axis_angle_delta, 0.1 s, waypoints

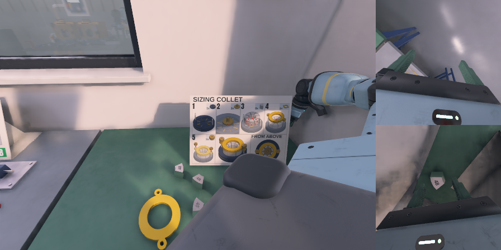R 208 -814 83, 0 1 -100, 2 100 1, 64. L 408 580 307, 0 0 -100, 0 100 0, 110. Base. Head -45 38. Camera 158 -61 541, 56 -56 -62, -71 -71 0

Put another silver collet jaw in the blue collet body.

right position: 0.5 -0.3 -0.4; rotation: -0.26 -0.12 0.96 1.6
left position: 0.0 0.0 0.0
base: 0.0 0.0 0.0
